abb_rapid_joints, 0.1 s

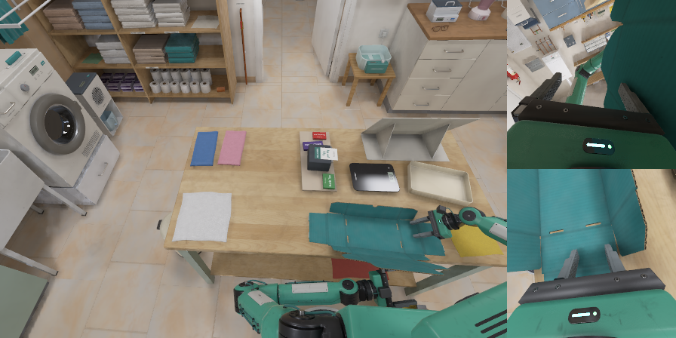R joints 69 68 -94 99 120 -49 -76, 528 -299 898, 4 65 -76, 100 -6 0, 50. L joints 21 27 -81 125 145 6 29, 274 -158 1003, 16 -98 13, 84 21 51, 110. Torso joints 705. Base. Camera 53 326 1988, 58 8 -81, 7 -100 -5
T_ROB_R: MoveAbsJ [68.6,67.6,-94.5,99.5,120.2,-48.6,-75.7], vmax, fine, tool0;
T_ROB_R: g_MoveTo 50.2;
T_ROB_L: MoveAbsJ [21.5,26.6,-81.0,124.9,144.8,6.2,29.4], vmax, fine, tool0;
T_ROB_L: g_MoveTo 109.7;
Set_torso [705.0];
Set_base [0.0,0.0,0.0];

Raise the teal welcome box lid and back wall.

T_ROB_R: MoveAbsJ [68.2,67.1,-95.0,99.2,119.3,-47.9,-75.5], vmax, fine, tool0;
T_ROB_R: g_MoveTo 50.3;
T_ROB_L: MoveAbsJ [27.6,26.6,-83.3,126.4,147.0,11.0,37.9], vmax, fine, tool0;
T_ROB_L: g_MoveTo 110.0;
